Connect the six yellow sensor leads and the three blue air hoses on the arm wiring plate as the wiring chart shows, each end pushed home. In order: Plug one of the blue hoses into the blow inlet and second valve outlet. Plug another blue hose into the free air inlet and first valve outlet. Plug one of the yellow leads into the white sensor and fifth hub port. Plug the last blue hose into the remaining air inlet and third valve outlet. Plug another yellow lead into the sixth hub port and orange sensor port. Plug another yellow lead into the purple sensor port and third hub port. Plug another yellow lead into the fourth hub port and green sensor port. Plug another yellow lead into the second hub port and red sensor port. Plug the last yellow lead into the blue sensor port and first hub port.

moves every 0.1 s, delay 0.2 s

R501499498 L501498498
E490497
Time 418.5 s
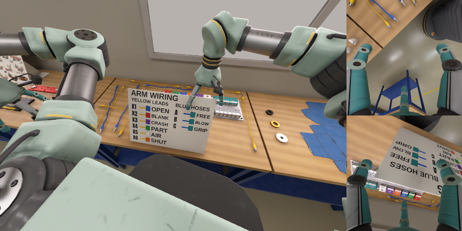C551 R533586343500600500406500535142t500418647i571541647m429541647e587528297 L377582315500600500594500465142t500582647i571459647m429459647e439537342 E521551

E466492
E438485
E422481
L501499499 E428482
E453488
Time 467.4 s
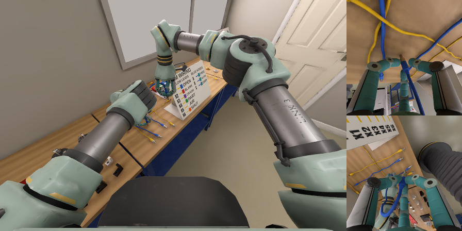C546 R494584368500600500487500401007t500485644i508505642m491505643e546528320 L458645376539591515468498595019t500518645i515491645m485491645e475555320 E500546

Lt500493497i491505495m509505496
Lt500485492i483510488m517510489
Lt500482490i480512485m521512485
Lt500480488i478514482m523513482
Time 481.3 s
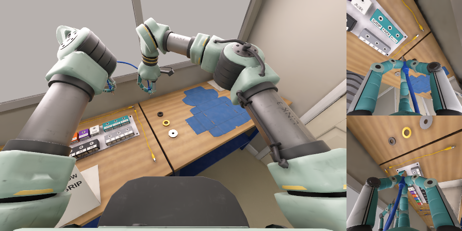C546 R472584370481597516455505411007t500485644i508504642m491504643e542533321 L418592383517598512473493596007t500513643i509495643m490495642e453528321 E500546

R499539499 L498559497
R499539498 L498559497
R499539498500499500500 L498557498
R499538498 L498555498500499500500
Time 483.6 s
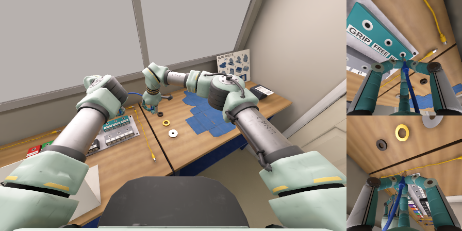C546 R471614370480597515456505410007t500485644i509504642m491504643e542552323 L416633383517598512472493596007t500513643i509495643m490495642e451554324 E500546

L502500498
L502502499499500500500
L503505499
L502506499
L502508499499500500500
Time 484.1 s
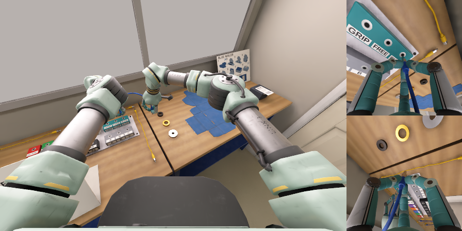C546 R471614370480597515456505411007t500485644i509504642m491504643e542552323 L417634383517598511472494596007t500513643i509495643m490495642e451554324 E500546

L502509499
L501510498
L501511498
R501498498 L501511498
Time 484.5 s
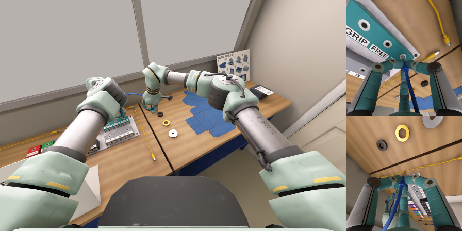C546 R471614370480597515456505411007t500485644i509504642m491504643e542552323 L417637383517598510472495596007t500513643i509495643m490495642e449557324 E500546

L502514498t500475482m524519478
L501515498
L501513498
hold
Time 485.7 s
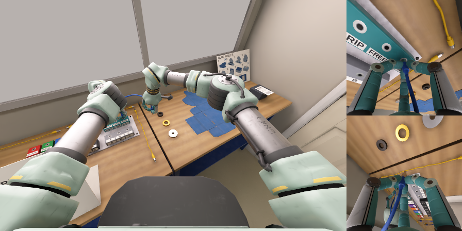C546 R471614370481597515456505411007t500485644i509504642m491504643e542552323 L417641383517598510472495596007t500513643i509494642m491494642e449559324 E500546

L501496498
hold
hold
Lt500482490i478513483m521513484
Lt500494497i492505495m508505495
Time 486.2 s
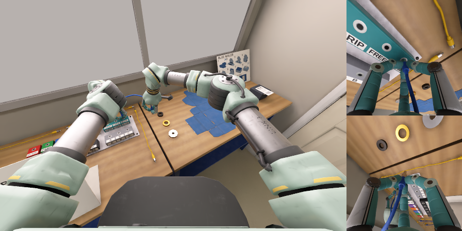C546 R471614370481597515456505411007t500485644i509504642m491504643e542552323 L417641383517598510472495596007t500513643i509494642m491494642e449559324 E500546

Lt500501500i501500500m499500500
Lt500502500i502499500m499499500
Lt500503500i502499500m498499500
Lt500503500i503498500m497498500
Lt500508502i509495502m491495502
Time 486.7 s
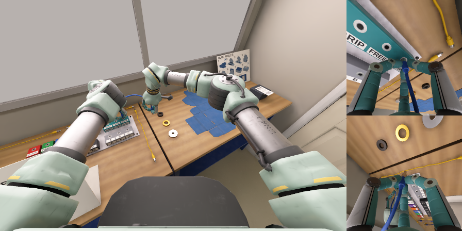C546 R471614370481597515456505411007t500485644i509504642m491504643e542552323 L417640383517598510472495596013t500516644i512493643m489493643e449558324 E500546

Li509495502m491495502
Lt500506502i508496502m492496502
Lt500504501m495498502
Li503498501m497498502
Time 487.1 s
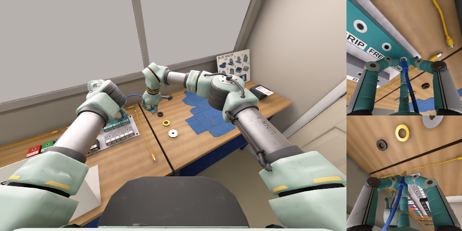C546 R471614370481597515456505411007t500485644i509504642m491504643e542552323 L417640383517598510472495596031t500524645i520488645m480488645e448558324 E500546

Li502499501
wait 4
L502497498
L502493498
L502488498
L501478498t500500501
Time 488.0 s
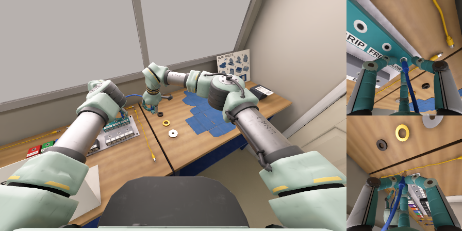C546 R471614370481597515456505411007t500485644i509504642m491504643e542552323 L417640383517598510472495596037t500527646i523487646m477486647e449558324 E500546

L501469498
L501456498
L501447498
R502499499 L502438498
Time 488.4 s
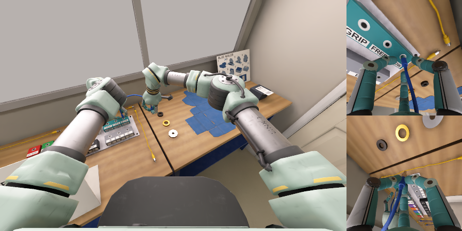C546 R471614370481597515456505411007t500485644i509504642m491504643e542552323 L417633383517598510472495596037t500527647i523487646m477486647e450553324 E500546

R504499500 L502434498
R510501504 L503435500
R518503508 L505439502501501500500
R527506514501501500500 L507448504
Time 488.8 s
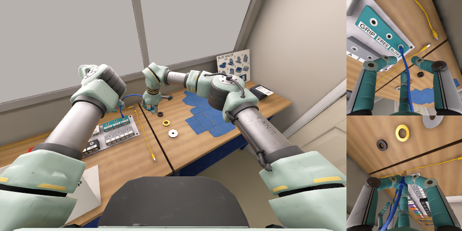C546 R471614370481597515456505410007t500485644i509504642m491504643e543552323 L417614383517598511472494596037t500527647i523487646m477486647e452541323 E500546

R531508517 L509458505502501500500
R531507517 L509470505
R525506513 L507480503
R517503507 L504488501
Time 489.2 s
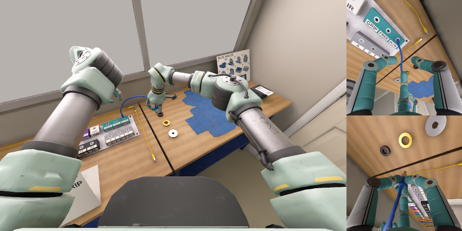C546 R478616375481597516455506411007t500485644i509504642m491504643e548553324 L419601385517598512473493596037t500527647i523487646m477486647e453534322 E500546

hold
R504499500
L501498498
hold
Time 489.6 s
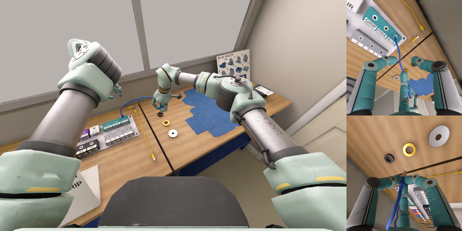C546 R483617378481597516455506411007t500485644i509504642m491504643e550554324 L420597386517598512473493596037t500527647i523487646m477486647e453533322 E500546

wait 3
L502499498
hold
hold
L501499498 B499503502
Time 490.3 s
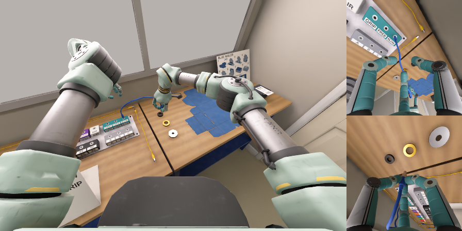C546 R484617378481597516455506411007t500485644i509504642m491505643e550554324 L420597386517598512473493596037t500527647i523487646m477486647e453533322 E500546

B494513508
Ri479481479m520481482 B488527517
L494499496501500500500 B482540526
R490497494500500499500 B477549532
L492499495 B474554535
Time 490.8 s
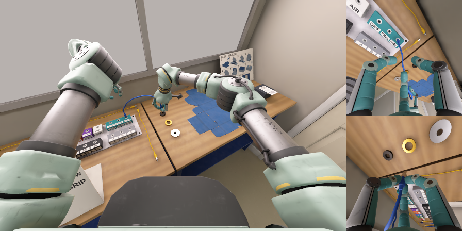C546 R482618377480597516455505411007t500485643i509504642m491505643e543554322 L419597385516598512473493596037t500527647i523487646m477486647e446533319 E500546

B475554535
B477549532
B481540526
B487528518
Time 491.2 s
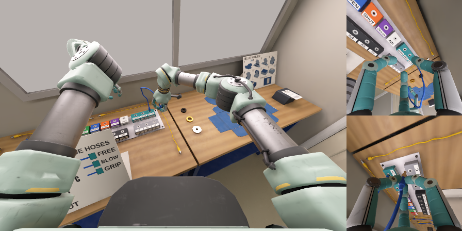C546 R484617378481597516455506411007t500485643i509504642m491505643e549554324 L421597386517598513473492596037t500527647i523487646m477486647e453532321 E500546

B494514509
hold
hold
hold
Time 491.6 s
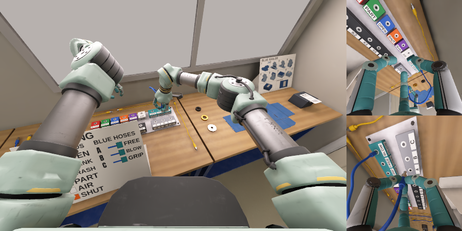C546 R485617379481597516455506411007t500485643i509504642m491505643e553554325 L422597387517598513473492596037t500527647i523487646m477486647e457533323 E500546

hold
hold
hold
hold
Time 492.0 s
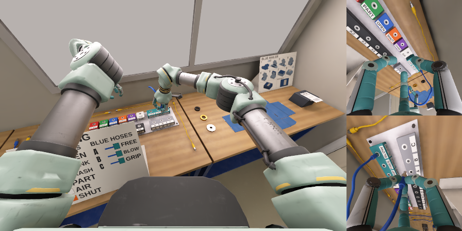C546 R483618378480597516455505411007t500485643i509504642m491505643e549554324 L420597386516598513473492596037t500527647i523487646m477486647e453533322 E500546

hold
hold
hold
hold
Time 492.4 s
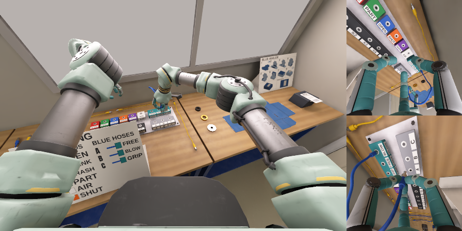C546 R483618378481597516455506411007t500485643i509504642m491505643e550554324 L420597386516598513473492596037t500527647i523487646m477486647e454533322 E500546

hold
R500503498
R501510499
R501520499
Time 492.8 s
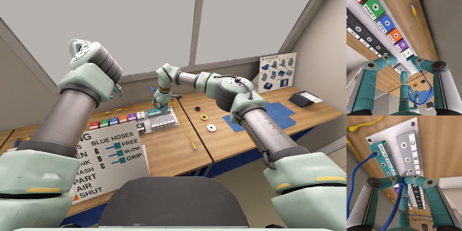C546 R483618378481597516455505411007t500485643i509504642m491505643e550554324 L420597386516598513473492596037t500527647i523487646m477486647e454533322 E500546

R501527499
R500532499
R500532499
R500526498
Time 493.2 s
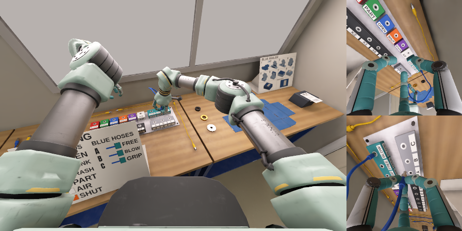C546 R483624378481597516455505411007t500485643i509504642m491505643e549559324 L420597386516598513473492596037t500527647i523487646m477486647e453533322 E500546

R501519498
hold
hold
hold
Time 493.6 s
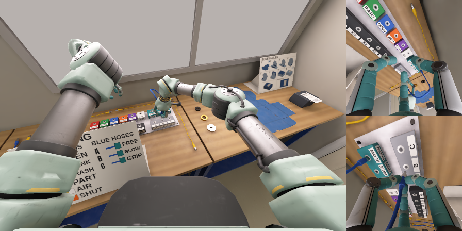C546 R483632378481597516455505411007t500485643i509504642m491505643e548564323 L420597386516598513473492596037t500527647i523487646m477486647e454533322 E500546

hold
R501499498
hold
R501499498500500499500
R501501498
R501503498500501498500
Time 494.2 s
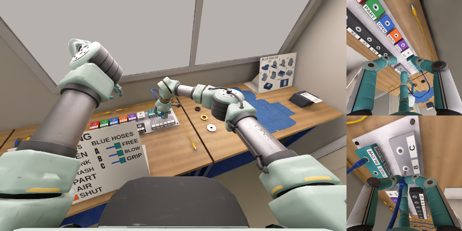C546 R483633378481597516455506411007t500485643i509504642m491505643e548564323 L420597386516598513473492596037t500527647i523487646m477486647e454533322 E500546

R501505499499501497500
R500507498
R500509498
R501510498
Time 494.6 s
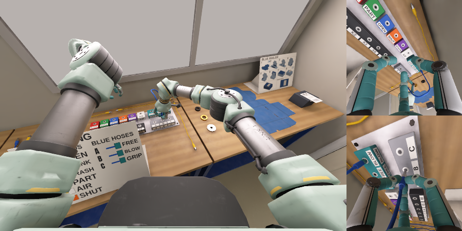C546 R483635378483597515454506411007t500485643i509504642m491505643e545565323 L420597386516598513473492596037t500527647i523487646m477486647e454533322 E500546

R502511499
R502511498
R501512498
R501514498
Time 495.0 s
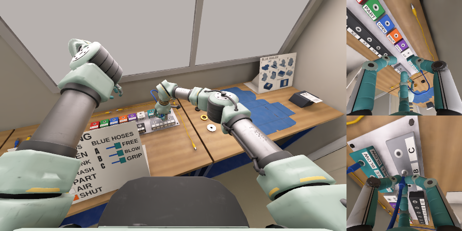C546 R483638379484598515454506411007t500485643i509504642m491505643e544567322 L420597386516598513473492596037t500527647i523487646m477486647e454533322 E500546

R501515498
R501515498
hold
R501511499t500524485i473485476m528485475 L501500500
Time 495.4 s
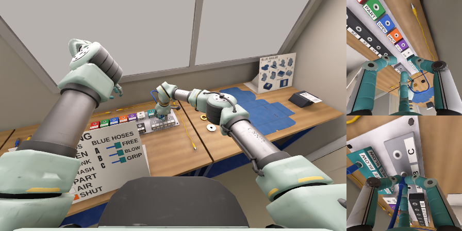C546 R483640379484597516454506411007t500485643i508504642m491504643e543568323 L420597387516598513473492596037t500527647i523487646m477486647e453533323 E500546

R501505499
R501502498
R501499498
R501497498
hold
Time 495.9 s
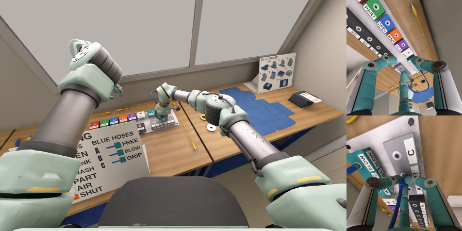C546 R483641379484598515454506411007t500485643i508505642m492505642e543569323 L420597387516598513473492596037t500527647i523487646m477486647e453533323 E500546

hold
hold
hold
hold
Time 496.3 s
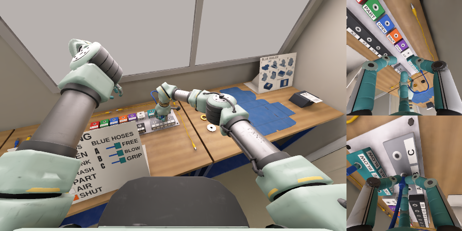C546 R483641378484598515454506411007t500485643i508505642m492506642e543568322 L420597386516598513473492596037t500527647i523487646m477486647e454533322 E500546

Rt500513494i485491490m515491490
Rt500501500i499500500m501500500
Rt500499500i501501500m499501500
Rt500498500i502501500m498501500
Rt500497499i503501499m498501499
Rt500493500i508504501m492504501
Rt500491502i511506503m489505503
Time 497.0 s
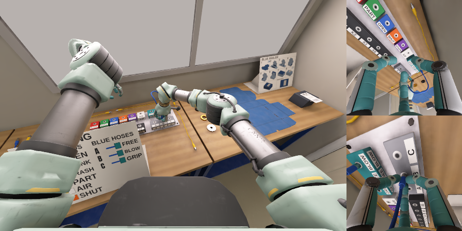C546 R483641378484598515454506411013t500482644i511507643m490507643e543568322 L420597386516598513473492596037t500527647i523487646m477486647e454533322 E500546

Rt500494502m490505503
Rt500497502i506503502
Ri503502501m496502501
Ri502501501
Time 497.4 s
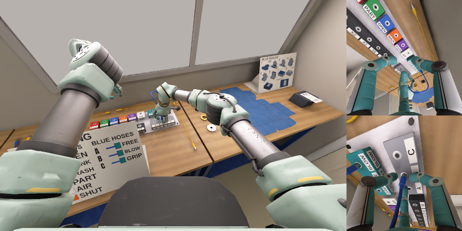C546 R483641378484598515454506411033t500474645i520512645m480512645e543568322 L420597386516598513473492596037t500527647i523487646m477486647e454533322 E500546

hold
Rm499500501
hold
Ri501500500
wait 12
R501493498
R501487498
R501475498
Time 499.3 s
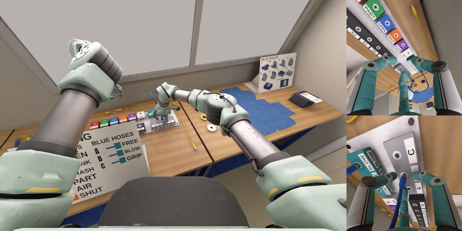C546 R483640378484598515454506411038t500473646i523513646m477513647e543568322 L420597386516598513473492596037t500527647i523487646m477486647e454533322 E500546

R502465498
R502453498
R502445498
R501440498
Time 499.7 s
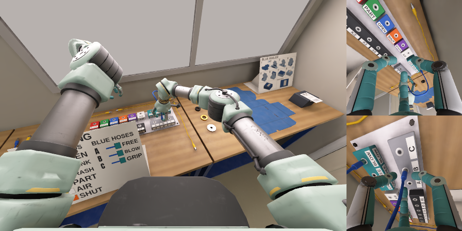C546 R483632378484598515454506411038t500473646i523513646m477513647e545562323 L420597386516598513473492596037t500527647i523487646m477486647e454533322 E500546

R501438497
R501437497
R501437497
R501442498 L502498498
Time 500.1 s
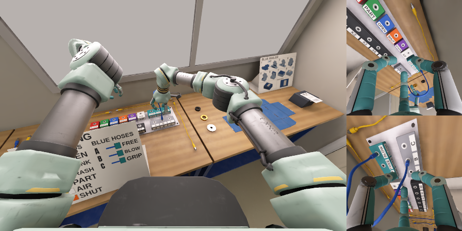C546 R483613378484598515454506411038t500473646i523513646m477513647e547550324 L420597386516598513473492596037t500527647i523487646m477486647e454533322 E500546

R501448498
R501460498
R501470498
R501482498
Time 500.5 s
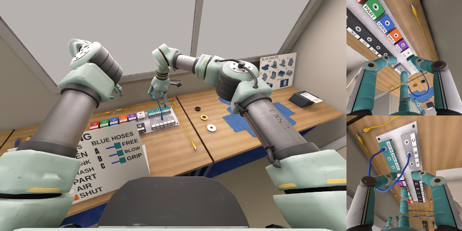C546 R483596378484598515454506411038t500473646i523513646m477513647e546540323 L420597386516598513473492596037t500527647i523487646m477486647e454533322 E500546

hold
hold
hold
hold
